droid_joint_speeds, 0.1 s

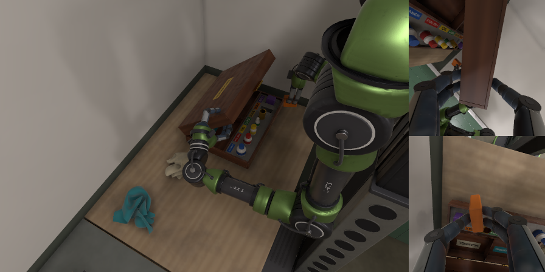R joints 4 -41 140 -37 -79 -110, 244 -298 146, 8 0 -100, -31 95 -3, 15, tips 0 -16 145, 12 15 147, -12 16 146. L joints 3 -13 100 -71 71 -54, 407 4 233, -7 -98 -21, 68 -20 70, 45, tips 0 32 145, 12 -31 146, -12 -30 146. Torso joints 736. Base. Camera 114 593 983, 33 -52 -79, -87 -49 -3

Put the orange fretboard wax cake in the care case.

[-0.01, 0.00, 0.00, 0.00, 0.00, 0.01, 1.00, 0.000, 0.000, 0.000, 0.000, 0.000, 0.000, 0.000, 0.000, 0.000, -0.01, 0.23, 0.03, -0.30, -0.21, 0.78, 0.76, 0.000, 0.000, 0.000, 0.000, 0.000, 0.000, 0.000, 0.000, 0.000, 0.000, 0.000, 0.000, 0.00]
